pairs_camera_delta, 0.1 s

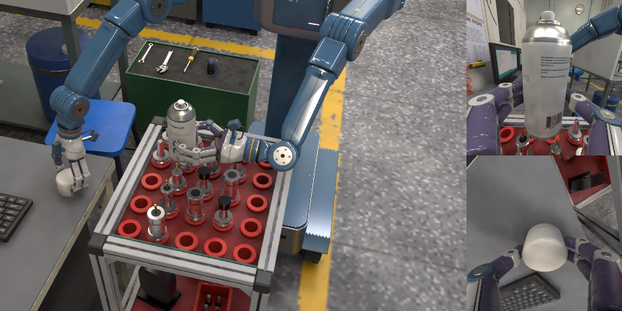R -439 64 1324, -19 81 56, 74 49 -46, 56, tips 0 -37 145, 12 37 146, -12 36 146. L -114 -44 1163, -97 -20 11, 22 -68 70, 59, tips 0 38 145, 12 -38 146, -12 -37 146. Camera 1038, 6 -71 -70

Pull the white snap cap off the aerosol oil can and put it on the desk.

R: position x=+0 y=+1 z=+1 rotation rx=+0.0 ry=+0.0 rz=-0.1 grip=-14 thumb thumb_x=+0 thumb_y=+11 thumb_z=-2 index index_x=+0 index_y=-9 index_z=-1 middle middle_x=+0 middle_y=-9 middle_z=-1 | L: position x=+0 y=-1 z=+0 grip=-15 thumb thumb_x=+0 thumb_y=-33 thumb_z=-11 index index_x=+0 index_y=+30 index_z=-7 middle middle_x=+0 middle_y=+29 middle_z=-7
